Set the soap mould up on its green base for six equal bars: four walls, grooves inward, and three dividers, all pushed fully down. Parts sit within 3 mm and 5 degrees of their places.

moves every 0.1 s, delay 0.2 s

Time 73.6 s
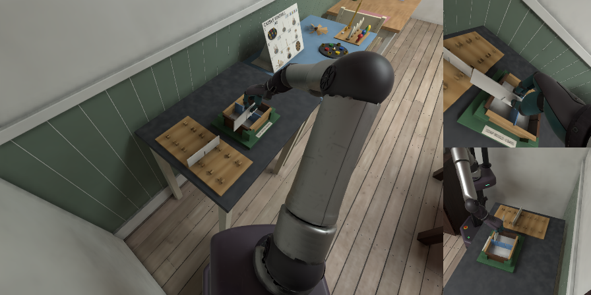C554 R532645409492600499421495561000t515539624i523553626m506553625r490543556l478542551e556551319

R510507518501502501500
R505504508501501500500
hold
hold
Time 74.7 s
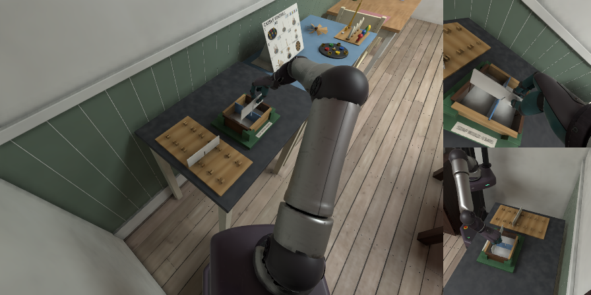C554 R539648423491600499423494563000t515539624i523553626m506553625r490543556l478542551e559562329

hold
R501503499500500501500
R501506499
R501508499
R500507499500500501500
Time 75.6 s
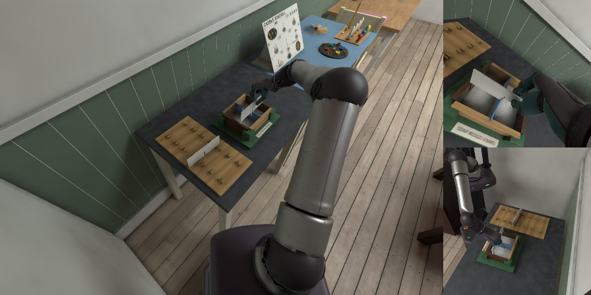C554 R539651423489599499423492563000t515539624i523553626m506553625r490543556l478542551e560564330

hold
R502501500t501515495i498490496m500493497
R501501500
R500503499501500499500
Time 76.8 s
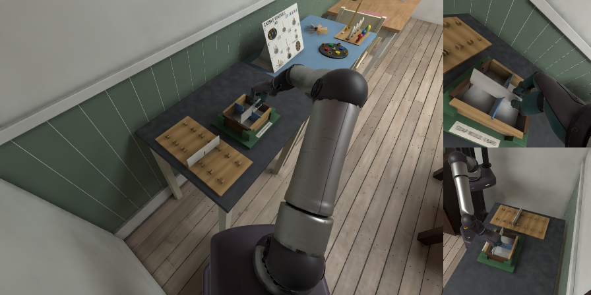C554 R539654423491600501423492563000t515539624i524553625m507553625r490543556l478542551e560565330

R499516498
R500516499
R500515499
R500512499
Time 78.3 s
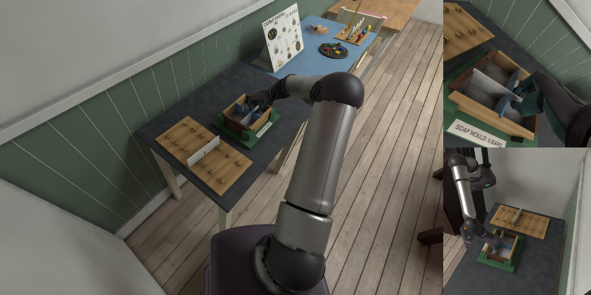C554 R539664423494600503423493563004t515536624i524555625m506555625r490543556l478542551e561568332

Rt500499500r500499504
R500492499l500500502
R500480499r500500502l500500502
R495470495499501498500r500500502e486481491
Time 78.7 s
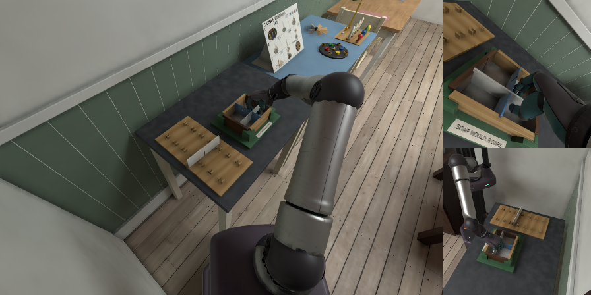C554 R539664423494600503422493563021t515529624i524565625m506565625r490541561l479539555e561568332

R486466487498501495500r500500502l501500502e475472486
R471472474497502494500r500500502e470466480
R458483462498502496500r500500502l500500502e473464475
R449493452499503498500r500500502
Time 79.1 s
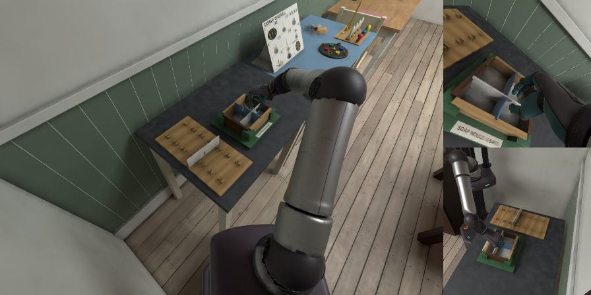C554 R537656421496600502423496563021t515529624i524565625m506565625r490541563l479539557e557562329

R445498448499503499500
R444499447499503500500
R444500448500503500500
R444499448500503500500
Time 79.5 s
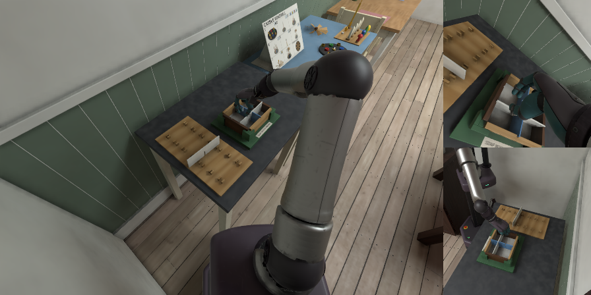C554 R521652407500600500425500566021t515529624i524565625m506565625r490541566l478539559e548549319

R444499448500503500500
R447501449
R451504453500502500500
R462509463500502500500
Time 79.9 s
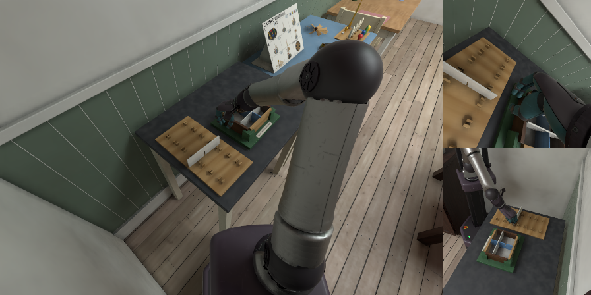C554 R501652388500600500428500569021t515529624i524565625m506565625r490541566l478539559e542541309

R476515477
R490515489
R498510496
hold
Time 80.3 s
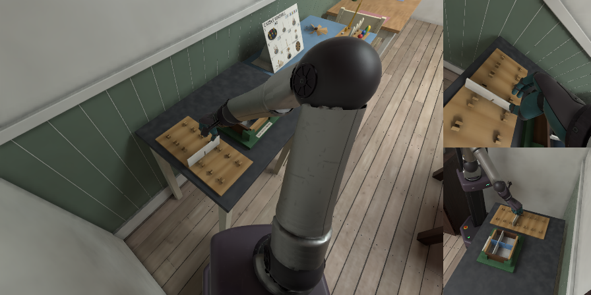C554 R487655375500600501429500571021t515529624i524565625m506565625r490541566l478539559e537538305

hold
hold
hold
hold
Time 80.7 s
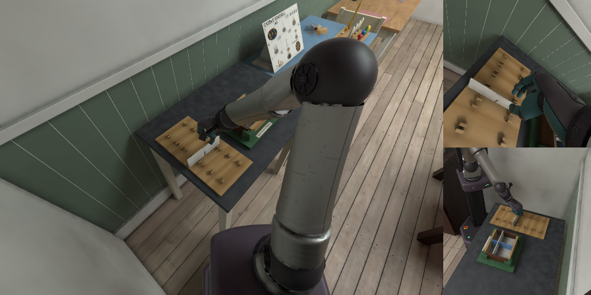C554 R486658374500600500429500571021t515529624i524565625m506565625r490541566l478539559e538539307

R502500500
hold
hold
R501499499
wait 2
R501507498
R501515498
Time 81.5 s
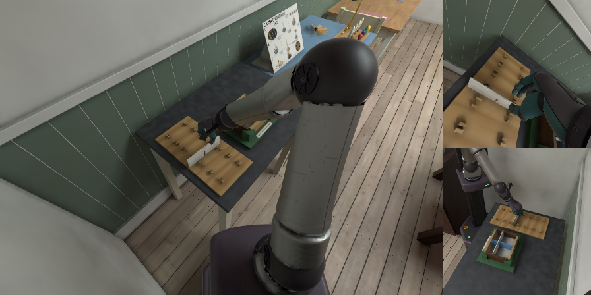C554 R486658374500600500429500571021t515529624i524565625m506565625r490541566l478539559e538540307

R501521498
R501520499
R500519499
R500516499
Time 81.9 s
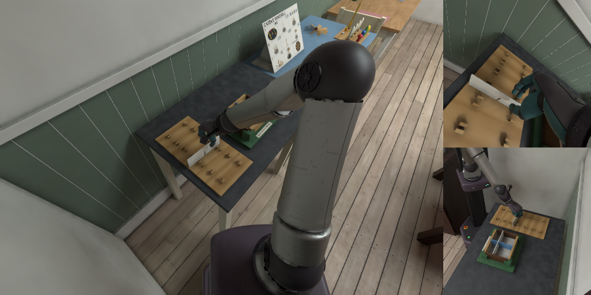C554 R486663374500600500429500571021t515529624i524565625m506565625r490541566l478539559e541542311

R501511499
R501504499
hold
hold
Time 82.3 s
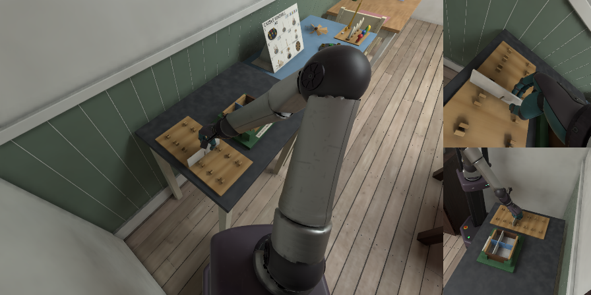C554 R486668374500600500429500571021t515529624i524565625m506565625r490541566l478539559e545547317

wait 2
Rt500505500i500495500m500496500
hold
Rt500505500i500495500m500495500
Rt500505500i500495500m500495500
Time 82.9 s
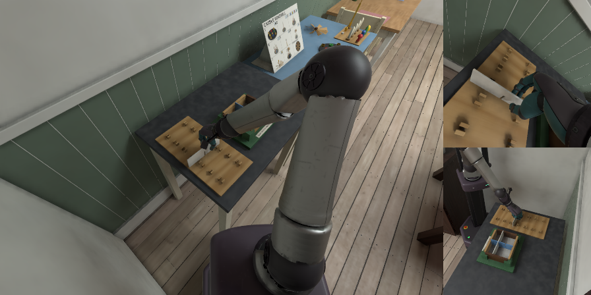C554 R486668374500600500429500571016t515531624i524562625m506563625r490541566l478539559e545547317

Rt500504500i500495500m500495500
Rt500505500i500494500m500495500
Rt500505500i500494500m500495500
Rt500502500i500498500m500495500
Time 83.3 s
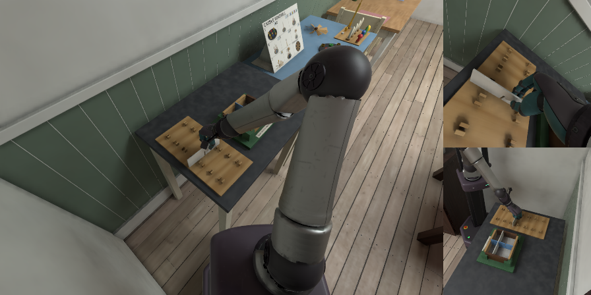C554 R486668374500600500429500571004t515537625i524556626m506556625r490541566l478539559e545547317

R501496499t500505498i499497498m500499499
R501490499t501512495i498495497m499497497r500500498l501501498
R501481499t502518493i498492497m499494496r500500497
R501473499t502518493r500500497l501500497
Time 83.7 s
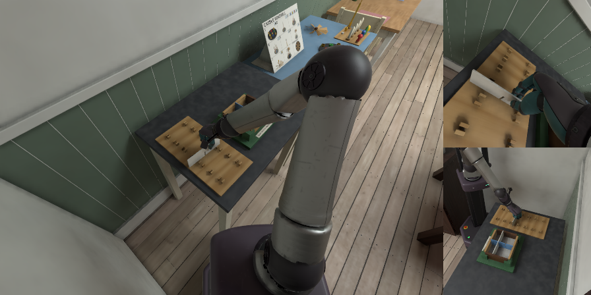C554 R486667374500600500429500571000t515539624i524553625m506554625r490541565l479539559e545546316

R500465499t502516494i497491497m500493497r500500497l500500498e473477466
R500457499r500500497l500500498e471476460
R500456499r500500497l500500498
R501462499r500500497l501501498
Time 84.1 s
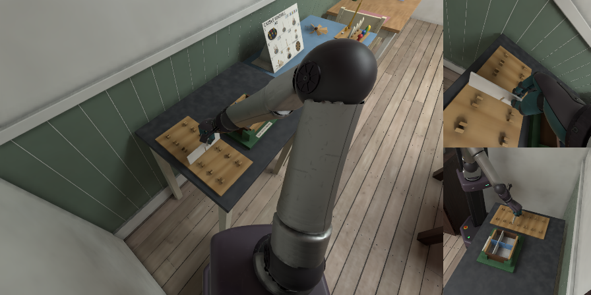C554 R486658374500600500429500571000t515540624i524553626m507554625r490541562l479540556e540541309

R502475499
Ri499491496r500501497l500501498
hold
hold
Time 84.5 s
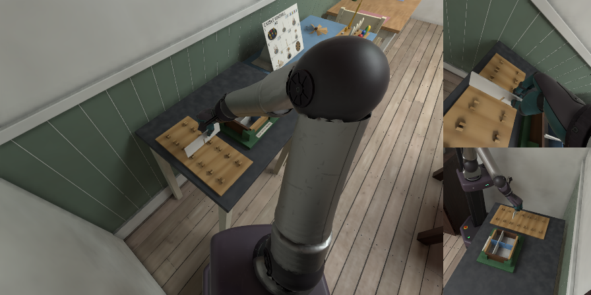C554 R486646374500600500429500571000t515539624i523553626m507554625r490541558l479541553e533534297

R508499509i498492497m499492496r499501499l500501498
R517498520499500501500
R530499536499499502500
R539499547499499503500
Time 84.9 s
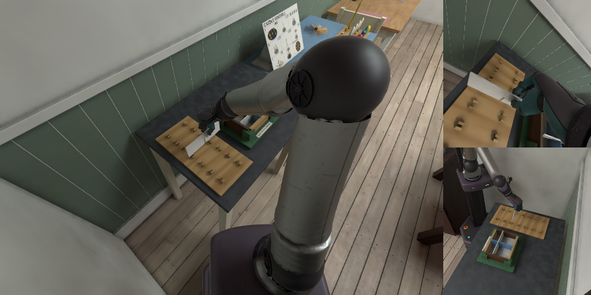C554 R488646377500600500429500571000t515539624i524553625m507554625r490542556l478542551e534535299

R545499555499499503500
R547498557500499503500
R547498557500499503500
R547498557500499503500
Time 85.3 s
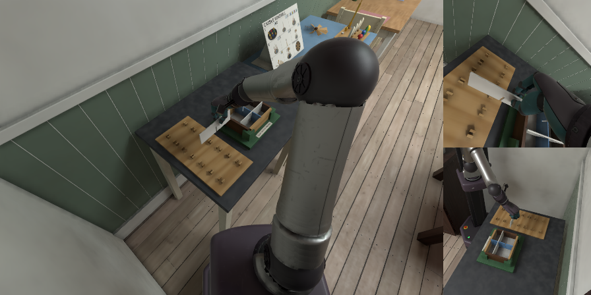C554 R500646392497600498428499570000t515539624i524553626m507554625r490542556l478542551e538539307

R547498558499499503500
R546499557499499503500e515538539
R544499553500499503500e513540537
R539500547e513540533
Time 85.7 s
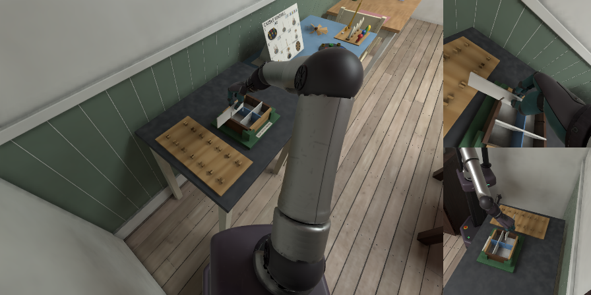C554 R516645413493600497427497569000t515539624i524553626m507554625r490542556l478542551e545549320

R529503535500500502500
R519507522500500501500
R510506510
hold
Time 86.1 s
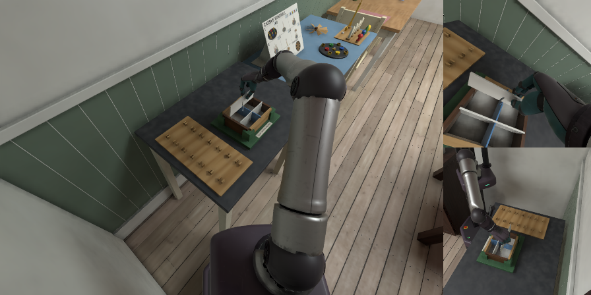C554 R528646429491600497427496568000t515539624i524553626m507554625r490542556l478542551e549563331

R500499500
hold
hold
hold
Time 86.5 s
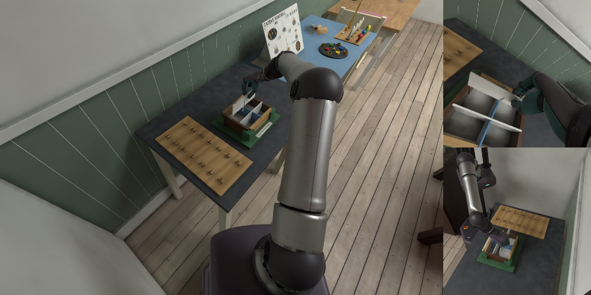C554 R530647431491600497427495568000t515539624i524553626m507554625r490542556l478542551e550566334

hold
R499499499
hold
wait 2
R501502499500500501500
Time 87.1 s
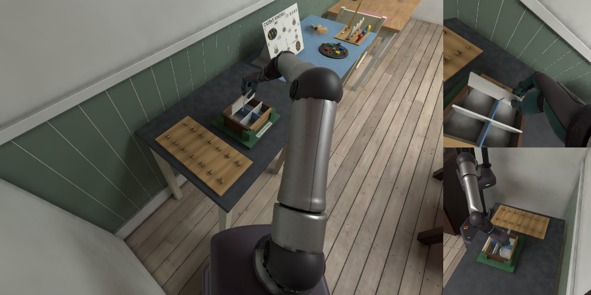C554 R530647431491600497427495568000t515539624i524553626m507554625r490542556l478542551e550566334

R502505499
R502507499
R501506499500500501500
R500505499
R500505499t503516494r500501499
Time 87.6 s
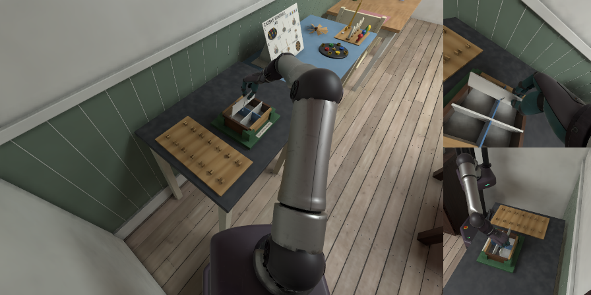C554 R530649431490599497427495568000t515539624i524553626m507554625r490542556l478542551e551567334

R500504499
R501504499
hold
R502501500
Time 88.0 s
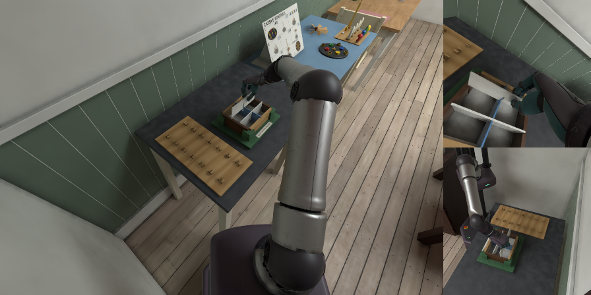C554 R530651431489599497427494568000t515539624i524553626m507554625r490543556l478542550e551568335

R501501500501500500500
R501503499
R500505498501500499500
R500505498502500499500
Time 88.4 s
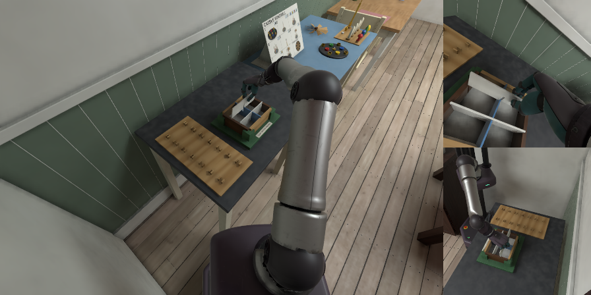C554 R530652431489599497427494568000t515539624i524553626m507554625r490543556l478542550e552569335

hold
R500501498501500499500
hold
R500499499
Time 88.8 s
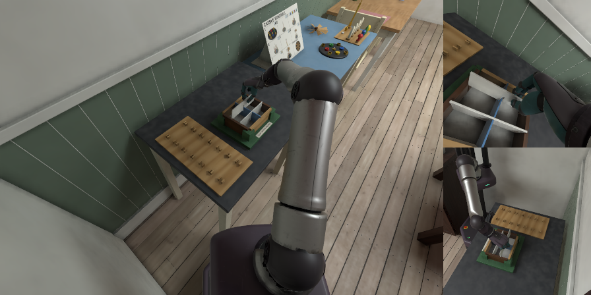C554 R530654431490600499427494568000t515539624i524553626m507554625r490543556l478542550e552569335

hold
R500500499
R500504498501500500500
R499509498
R499514498501500499500
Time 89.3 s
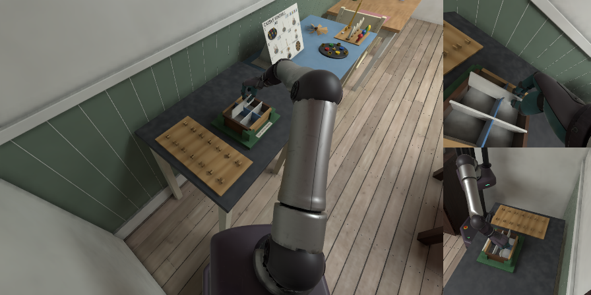C554 R530654431491600499427494568000t515539624i524553626m507554625r490543556l478542550e552568335

R500516499
R500516499
R500513499
R500511499
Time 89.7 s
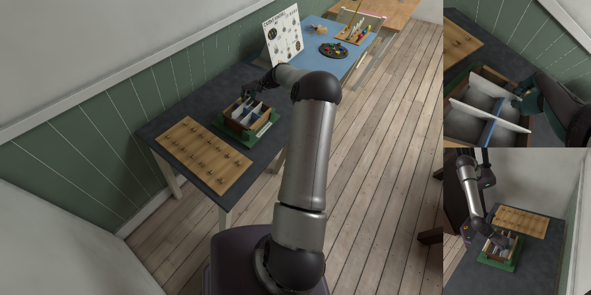C554 R530659431492600500427494568000t515539624i524553626m507554625r490543556l478542550e552570336

R500509499
R500506499
hold
hold
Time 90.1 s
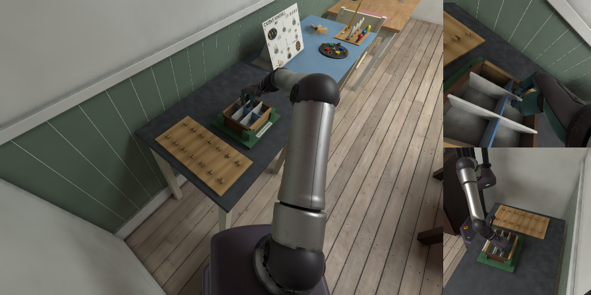C554 R530663431492600500427494568000t515539624i524553626m507554625r490543556l478542550e552572337

Rt502508497i499496498m499496498
Rt500499500i500499500m500499500
Rt500498500i500502500m500502500
Rt500496500i500504500m500504500
Rt500491500i501513500m500511500r500499502l500499501
Rt500491500i500512500r501497503l501498505
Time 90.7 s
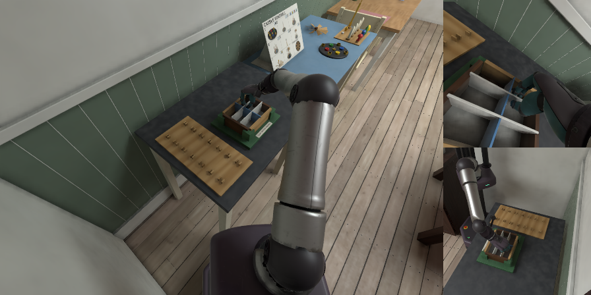C554 R530663431492600500427494568002t515537624i525554626m507555625r490543556l478542550e553572337

Rt500494500i499507500r500498506l500499504
Rt500498500r500499504l501498504
Rm499500500l500499504
Rr500500502l501499504
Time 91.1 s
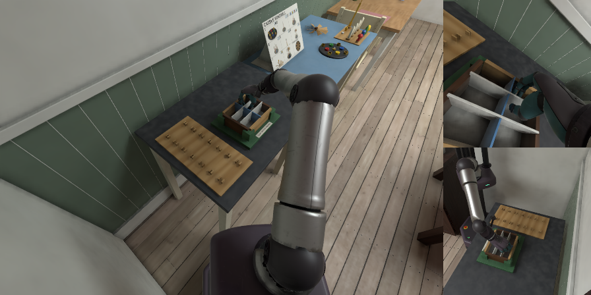C554 R530664431492600500427494568022t515528624i524566625m507565625r490540559l478540554e553572337

R501494499r500500502l500500503
R501485499r500500502
R501475499r500500502
R500467498r500500502
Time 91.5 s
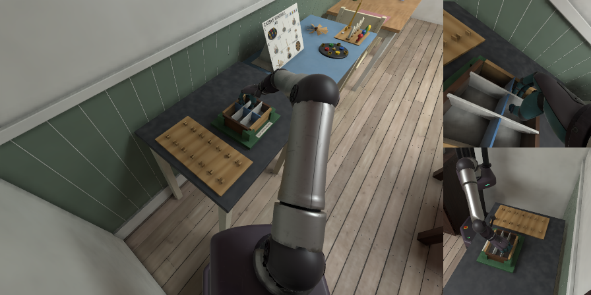C554 R530663431492600500427494568023t515528624i524566625m506565625r490540563l479539559e553572337

R500466499r500500502
R500471499
R500481499
R500490499
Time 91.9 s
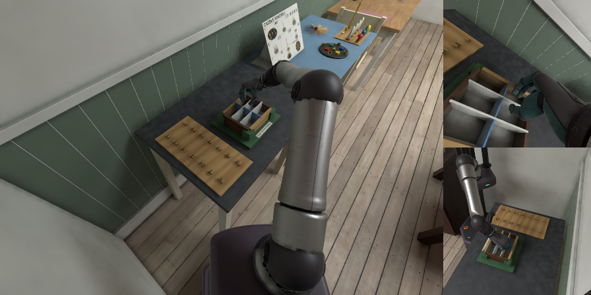C554 R530653431492600500427494568023t515528624i524566625m506565625r490540565l478539559e552567334

hold
hold
hold
R501494492t500494500i500506500m500506500
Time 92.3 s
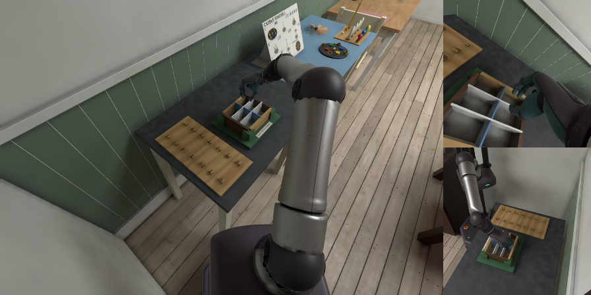C554 R530649431492600500427494568023t515528624i524566625m506565625r490540566l478539559e551566333

R501487485500500499500t500482500i500518500m500518500
R501478475500500497500t500473500i500527500m500527500e493472479
R501473468500500496500m500521500e490466473
R500471466500500495500
